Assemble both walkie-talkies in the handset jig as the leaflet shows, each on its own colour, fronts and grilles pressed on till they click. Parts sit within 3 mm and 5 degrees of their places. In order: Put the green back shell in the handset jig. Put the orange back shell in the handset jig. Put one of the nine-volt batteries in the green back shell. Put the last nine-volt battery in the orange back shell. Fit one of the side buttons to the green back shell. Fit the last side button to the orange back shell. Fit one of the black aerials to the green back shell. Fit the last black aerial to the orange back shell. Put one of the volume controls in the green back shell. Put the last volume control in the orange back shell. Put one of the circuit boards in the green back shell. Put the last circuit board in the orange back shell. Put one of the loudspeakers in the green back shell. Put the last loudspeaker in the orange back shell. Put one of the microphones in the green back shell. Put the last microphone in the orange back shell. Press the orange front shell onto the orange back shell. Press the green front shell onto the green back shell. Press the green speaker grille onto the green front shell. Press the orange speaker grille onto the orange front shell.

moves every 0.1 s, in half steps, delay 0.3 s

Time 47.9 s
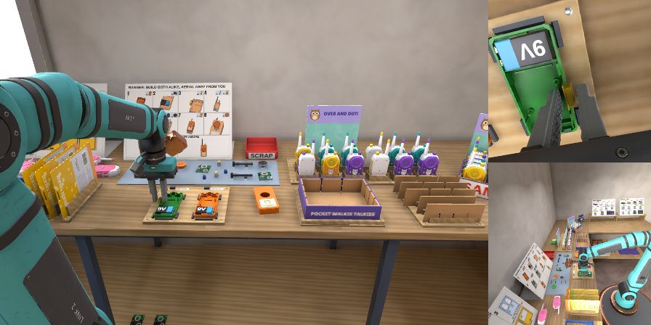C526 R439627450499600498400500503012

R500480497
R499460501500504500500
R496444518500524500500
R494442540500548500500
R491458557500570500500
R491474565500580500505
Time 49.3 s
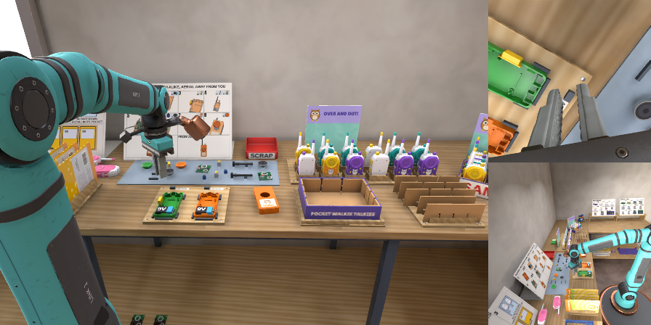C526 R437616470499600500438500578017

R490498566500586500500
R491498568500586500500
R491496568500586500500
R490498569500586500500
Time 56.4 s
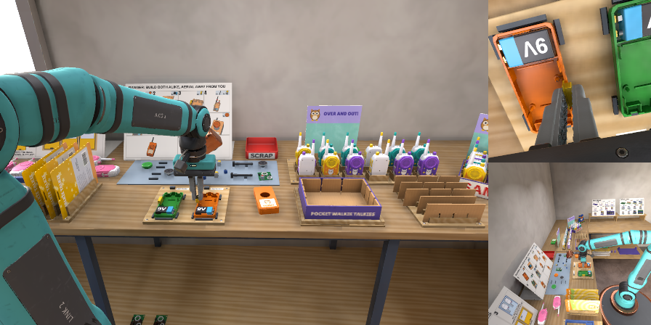C526 R467625449499600499400499503008

R500506497496502501500
R501502496493502501500
R503500497
hold
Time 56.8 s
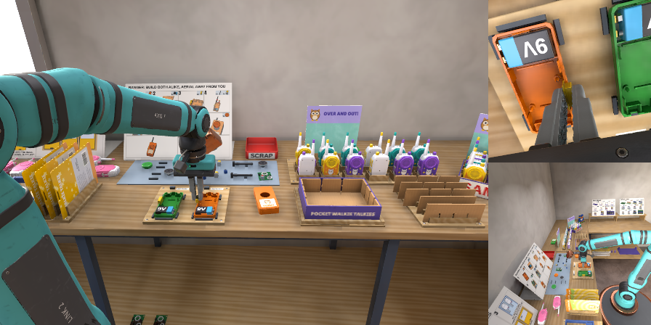C526 R467625449500600500400500503008

R499496501
hold
R496496501
R494498500
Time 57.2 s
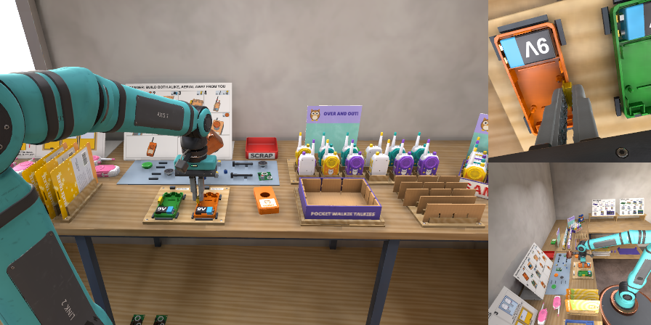C526 R468626449499600496400499504008

R494498497
R496498496
R500496494
R503496494
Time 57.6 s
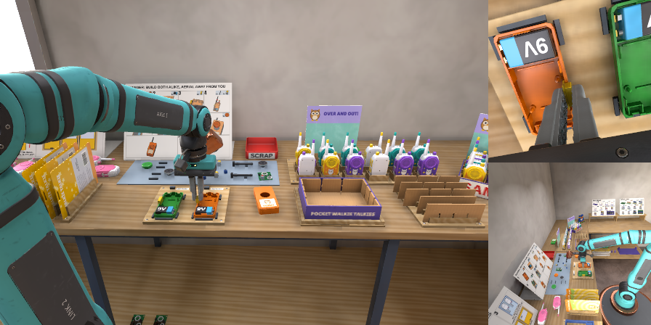C526 R467625449499600496400499504008

R504498499
R504498501
R501498504
R499498504
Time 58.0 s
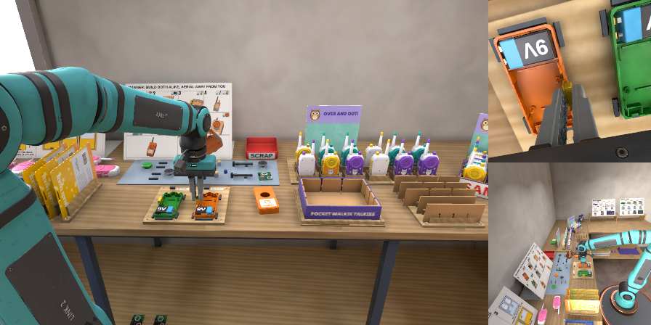C526 R467625449499600497400499504008

R496500501
R496502499
R494506497
R494508497
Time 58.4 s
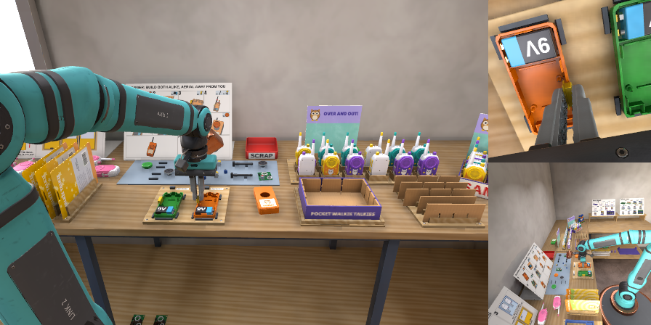C526 R468625449499600496400499504008

R496506499
hold
hold
R499500499500500500515
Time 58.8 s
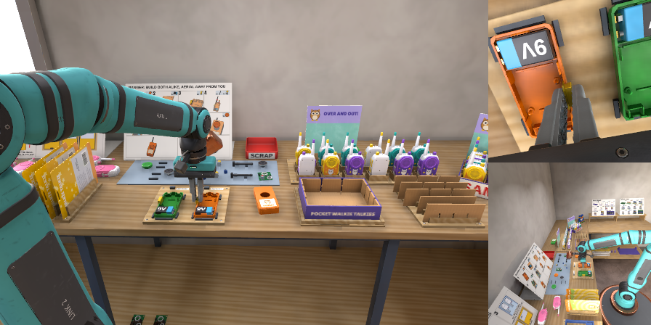C526 R467627449499600496400499504008

R499500499500500500504
hold
hold
hold
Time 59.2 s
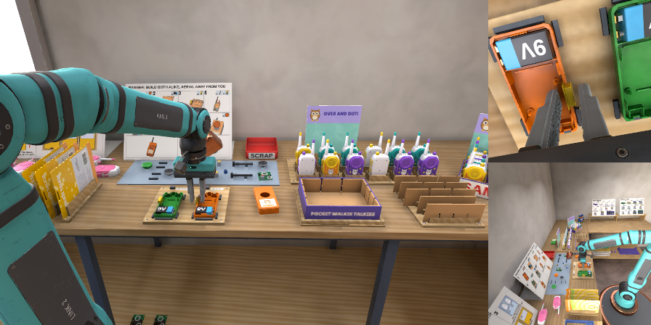C526 R467627449499600496400499504021

hold
R499478499
R501458504500504500504
R514442531501522499500
R528440562501544499500
R544454598501566499500
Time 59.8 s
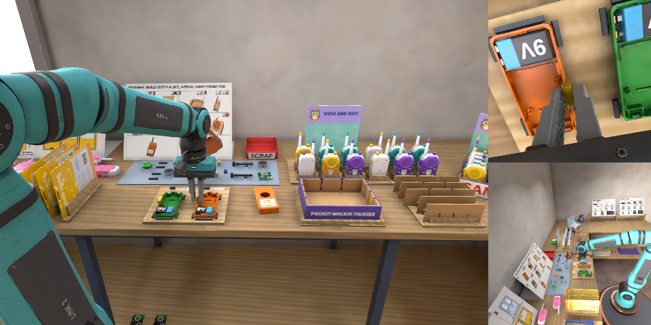C526 R467626449499600496400499504013

R551468616500580500500
R555484626501586499500
R555492626501588499504
R555496626503588497500
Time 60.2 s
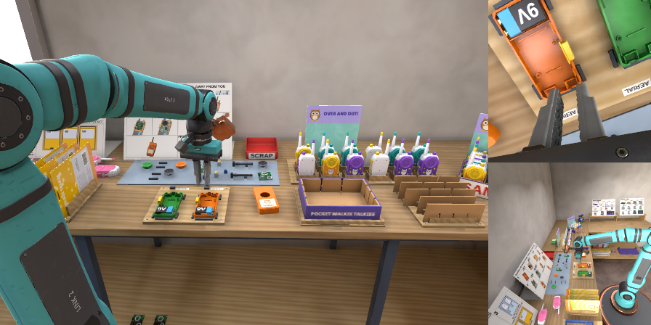C526 R472616460499600497405500530016

R555498626503588497500
R556500625501586496500
R555504620500584497500
R552508615500580497500
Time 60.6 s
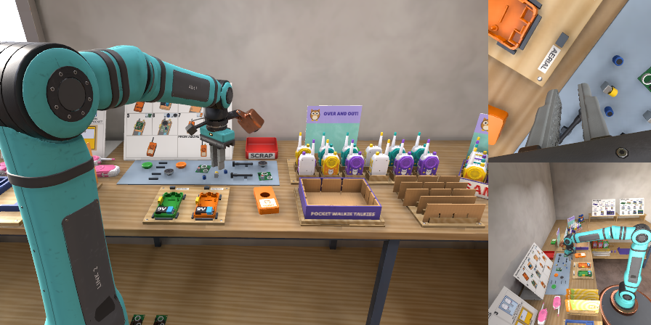C526 R481615482498600499433500574020

R548514608501576499500
R539524588501562499500
R528532565501546499500
R515526535501526499500
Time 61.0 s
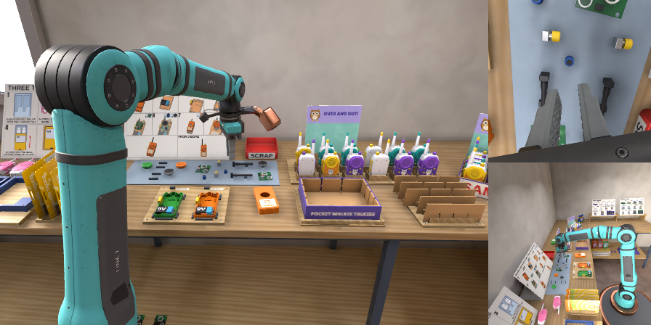C526 R491616503499600499476501597020

hold
R501500501
R500496497500500500500
hold
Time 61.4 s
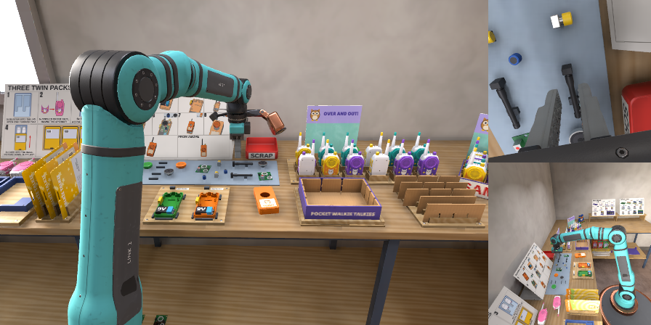C526 R495621514500600500503500600020

hold
R500520497
R501540496
R501550496
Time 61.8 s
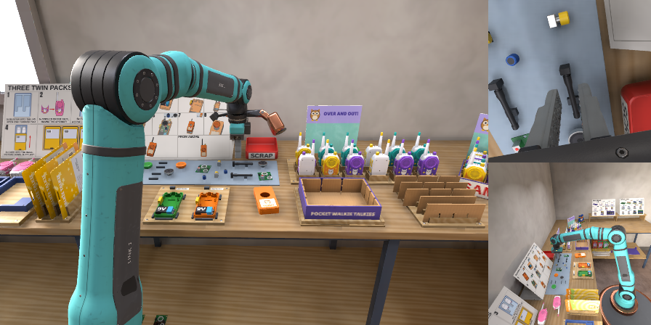C526 R495621514500600500503500600020

R501542496
R499522496
R499510496
hold
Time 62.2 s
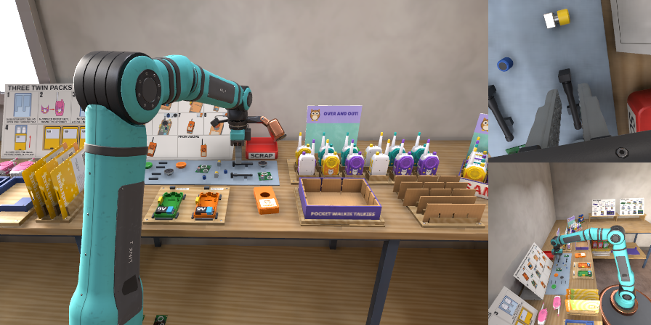C526 R496628514500600500503500600020

R500498497500500500480
hold
hold
hold
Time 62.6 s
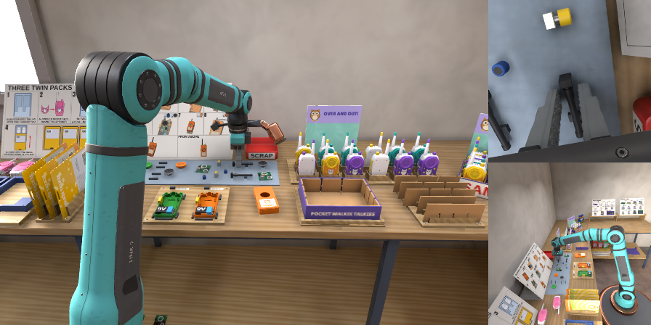C526 R496630514500600500503500600020

R499496499
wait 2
R500484497
R497468494500498500500
R479444479501484499500
R458432460501464499500
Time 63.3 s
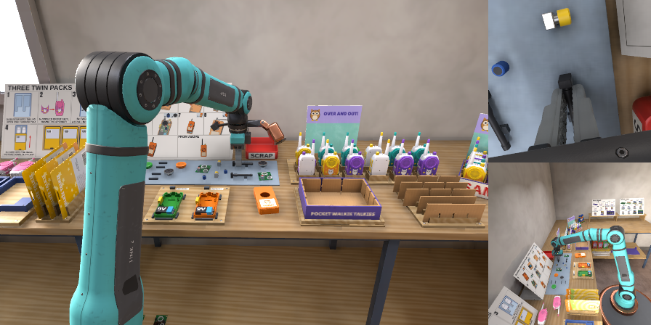C526 R496630514500600500503500600009

R432438435500442500500
R415454421500428500500
R407474412499422501500
R403486408499418501500
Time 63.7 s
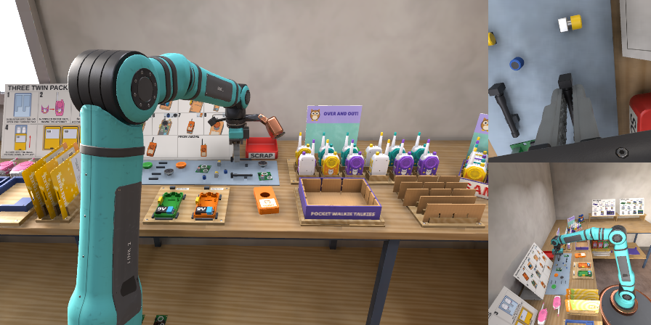C526 R493623512500600500495500600009

R404492406499418501500
R404496406501418501500
R404496409501420501500
R406498411500420503500
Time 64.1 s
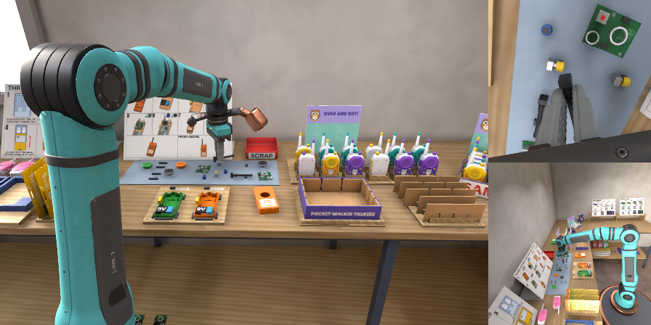C526 R478618498500600499452501588009

R410502415499424501500
R415506418499428501500
R422510425500434500500
R430516432500440503500
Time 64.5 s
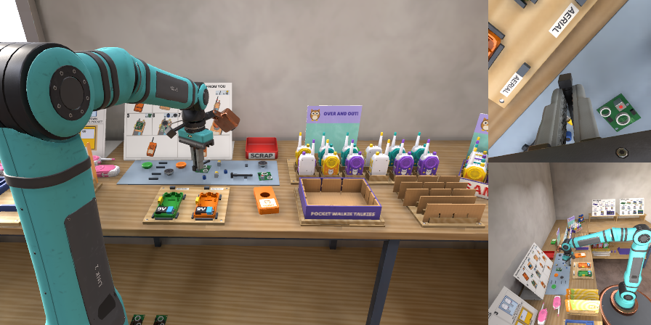C526 R462617482501600500416501555009

R446526449500454503500
R463534466500470503500
R482528482500486500500
R492514491500494500500
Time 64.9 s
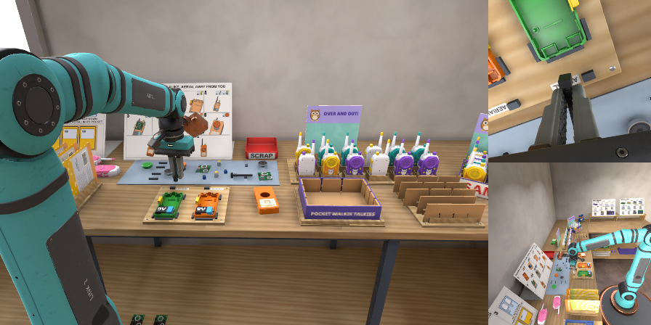C526 R448619469501600499401501517009

hold
hold
hold
R499488499
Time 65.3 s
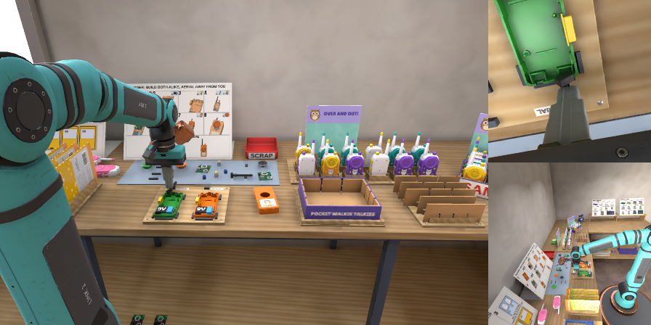C526 R443624465501600499400501503000

R499480499
R501482499499500507500
R503490500497502514514
R506498503496502521507
R504500504494502525500
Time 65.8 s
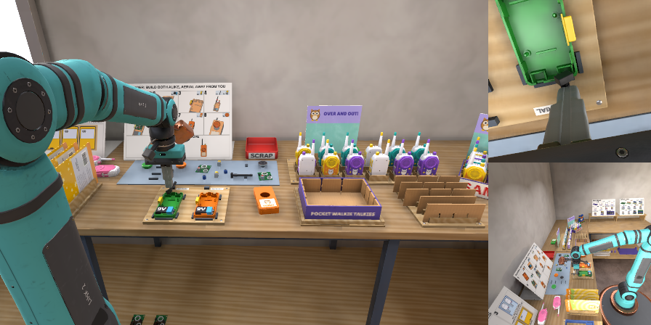C526 R443623465500600499400500503000

R504498504494502528504
R504498504496502530505
R504498504496504530500
R506500503494504528500
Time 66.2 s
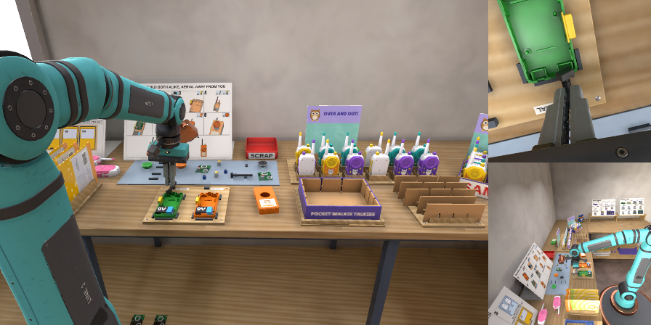C526 R444622466490599497401490504004

R504500504494504528500
R504500504494504528505
R504498504494504528500
R506496503494504528500
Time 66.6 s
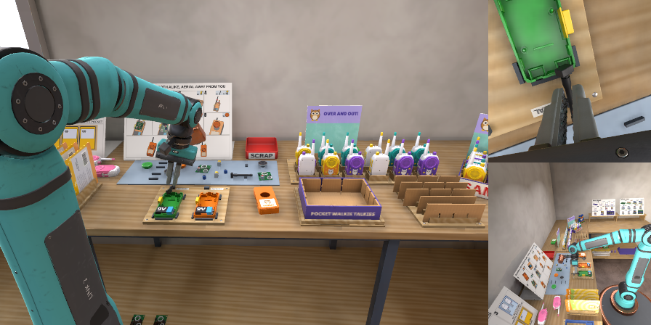C526 R445622467473596494404473506008

R506498503494504525500
R506498503496504521500
R503498500497502514500
R500496500499500507504
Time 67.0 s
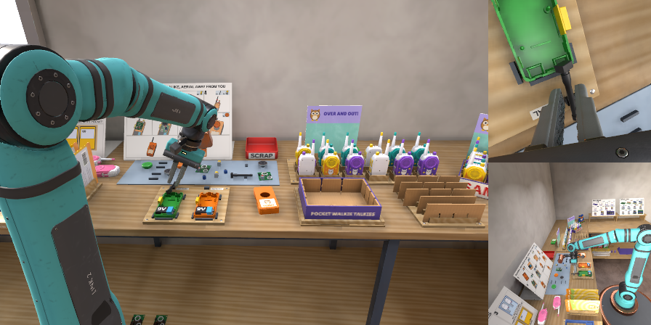C526 R446623468457590491410458509013

R499496499500500503500
hold
R500498497500500500497
hold
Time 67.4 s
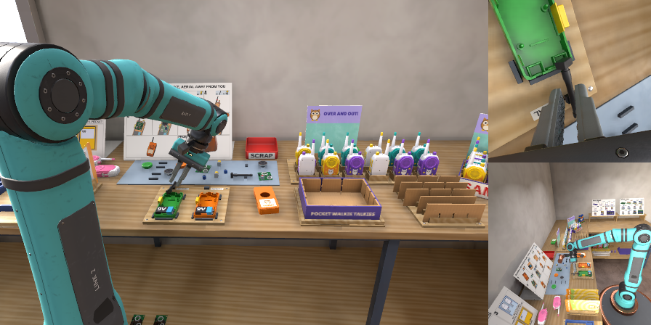C526 R446623468448585490415449512016

hold
hold
hold
hold
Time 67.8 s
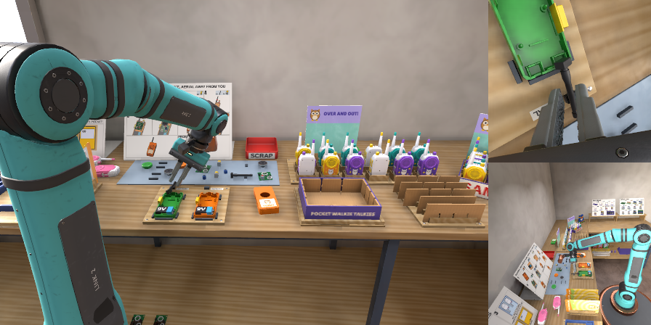C526 R446623468448585490415449512014

hold
R499498496
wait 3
R493510496503502503500
R486520494504502504500
R483526494
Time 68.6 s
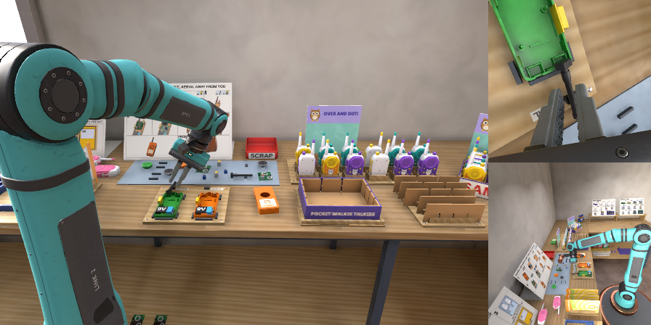C526 R446623468448585490415449512014

R484520496
R490512496
hold
hold
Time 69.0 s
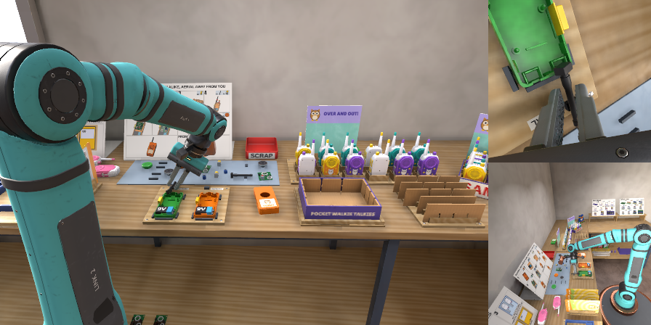C526 R444626468446584492416447511014

R499498499500500500486
hold
hold
hold
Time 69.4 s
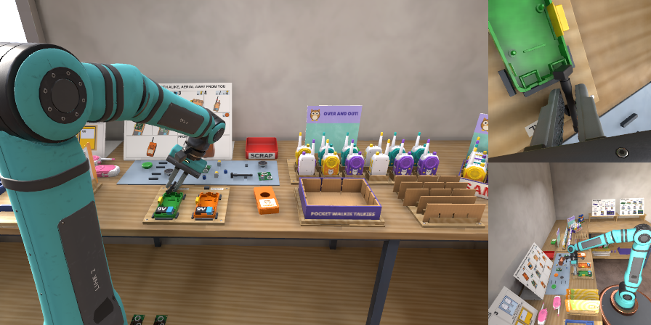C526 R443627467446584492416447511014

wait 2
R500490497500500497500
R499484496500500492500
R499482496503498480500
R499484496503498469500
R500488497503496460500
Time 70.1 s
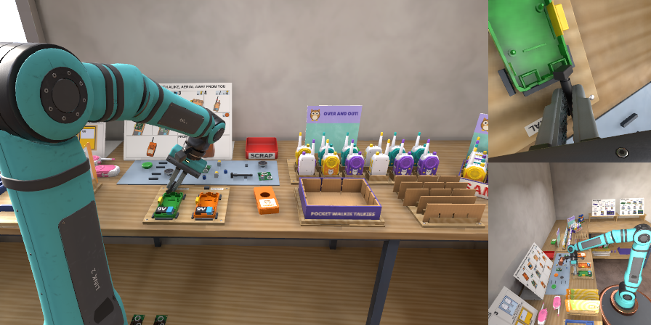C526 R443627468447584492416448512008

R500490497503496458500
R501494499504496456500
R501496499506496458500
R500498497506496458500
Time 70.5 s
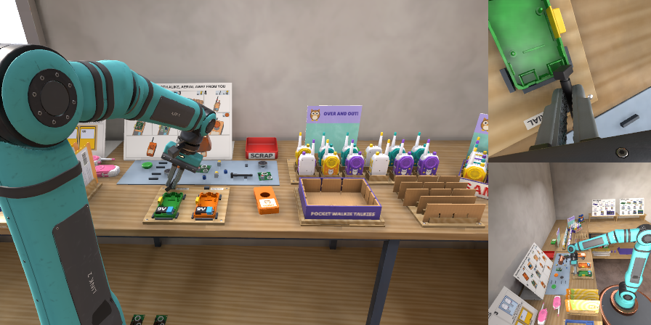C526 R443625467460591492409461510008

R500498497504496456500
R500498497504496456500
R501496496504496456500
R500496497504496459500
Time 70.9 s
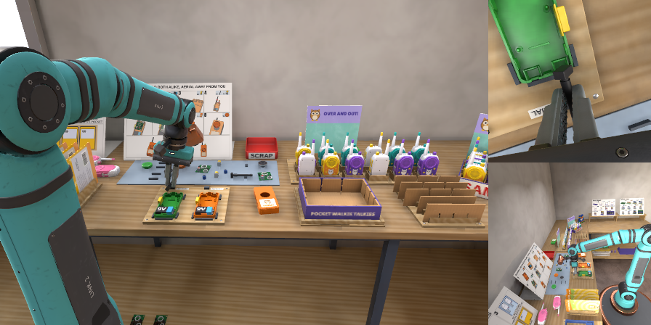C526 R444624467484599494401485507008

R500496497503496458500
R500496497503496458500
R500496497504496456500
R501498496504496456500
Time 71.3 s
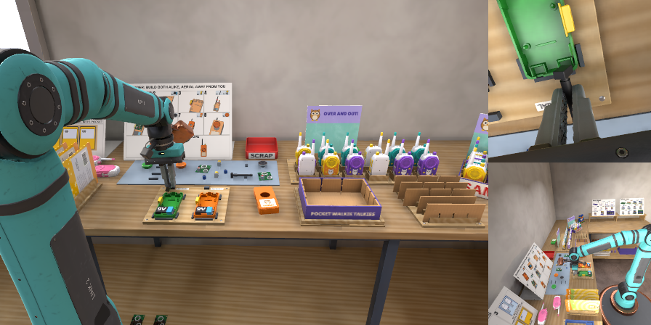C526 R444624467510599496401510505008

R500498497504498459500
R500498497503498472500
hold
hold
